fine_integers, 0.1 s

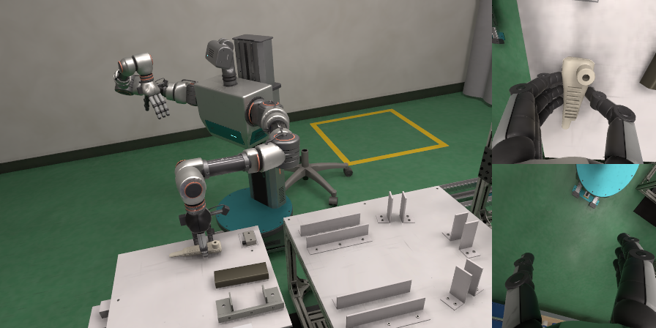R 321 -255 894, 0 0 -100, 0 100 0, 126, tips 0 -75 145, 23 74 147, 0 74 147, -23 74 147. L 647 503 724, 0 0 -100, 54 84 0, 31, tips 0 25 145, 23 -25 146, 0 -23 146, -23 -23 147. Base. Camera 1086 1274 1496, -56 -66 -50, -72 68 -11
32059,-25502,89423,-2,31415,3,12610,0,-7531,14509,2303,7365,14673,0,7365,14673,-2303,7365,14673,64711,50271,72358,8840,30140,-73,3094,0,2546,14465,2303,-2484,14630,0,-2317,14629,-2303,-2345,14661,0,0,0

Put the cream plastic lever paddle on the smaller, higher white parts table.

32053,-25504,89422,-1,31415,-3,12610,0,-7528,14510,2303,7360,14675,0,7360,14675,-2303,7360,14675,64725,50273,71704,8831,30124,-87,1599,0,1427,14163,2303,-1746,14460,0,-1804,14514,-2303,-1750,14526,-10,7,1
